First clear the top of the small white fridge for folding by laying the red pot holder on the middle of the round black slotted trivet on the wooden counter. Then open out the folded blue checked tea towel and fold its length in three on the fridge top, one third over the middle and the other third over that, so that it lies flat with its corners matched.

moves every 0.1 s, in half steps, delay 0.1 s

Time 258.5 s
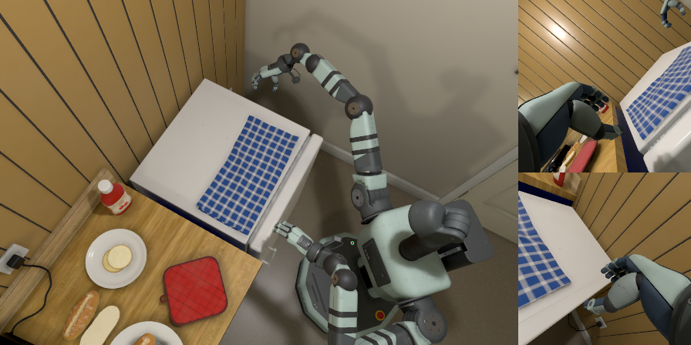C567 R526818475489597480401491509057t512505605i518574606m503574606r489574602e601776427 L539814331451579537563562453048t512491605i518430605m503430605r489429602e574796234

hold
hold
hold
hold
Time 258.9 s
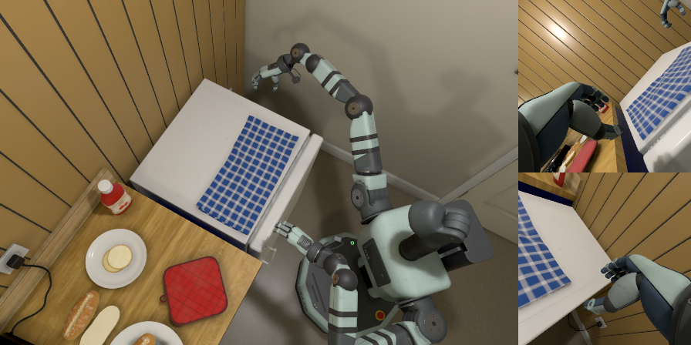C567 R526818475490597480401491509057t512505605i518574606m503574606r489574602e601776427 L540814331451579537563562453048t512491605i518430605m503430605r489429602e574795234

hold
hold
hold
hold
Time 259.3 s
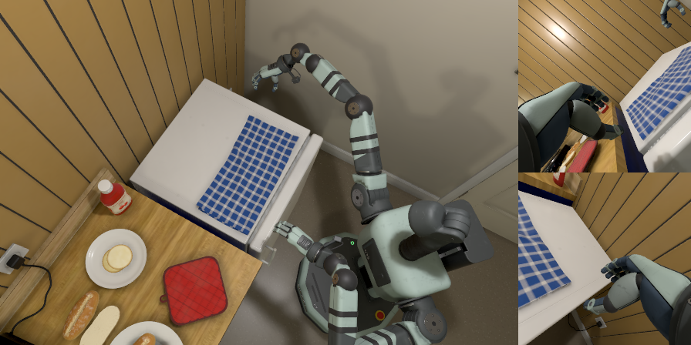C567 R526818475489597480401491509057t512505605i518574606m503574606r489574602e601776427 L539814331451579537563562453048t512491605i518430605m503430605r489429602e574795234

done
